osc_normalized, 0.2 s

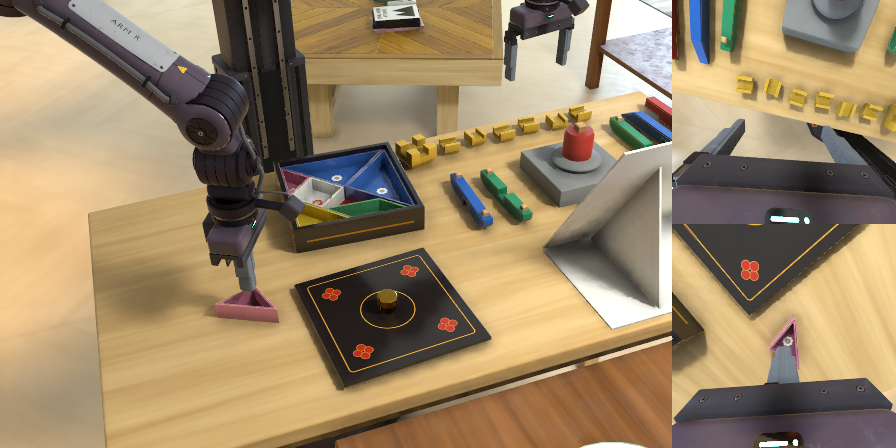R 437 -241 839, -1 0 -100, 78 -62 -1, 0. L 205 449 903, 0 0 -100, 0 -100 0, 110. Base. Camera 1267 -450 1557, -74 32 -60, 44 90 -7

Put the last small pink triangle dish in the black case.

[0.010, -0.018, -0.053, 0.000, 0.003, 0.015, 0.99, 0.001, 0.002, -0.001, 0.000, 0.000, 0.000, -1.00, 0.000, 0.000, 0.000]
